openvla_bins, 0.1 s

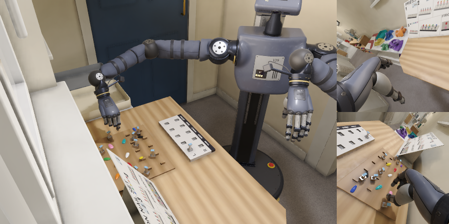R -235 60 1231, 2 81 58, 52 49 -70, 13, tips 15 27 125, 15 67 125, 6 43 74, -10 40 66, -22 39 60. L 401 47 929, 2 81 59, 18 -59 79, 96, tips 15 12 123, 21 -106 124, 4 -106 125, -13 -107 122, -28 -104 102. Base. Camera 873, -2 -80 -59

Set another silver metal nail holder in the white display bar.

119 130 133 128 128 128 33 128 128 128 128 128 128 128 128 128 128 128 128 128 128 128 128 128 128 128 128 128 255 128 128 128 128 128 128 128 128 128 128 128 128 128 128 128 128 128 128
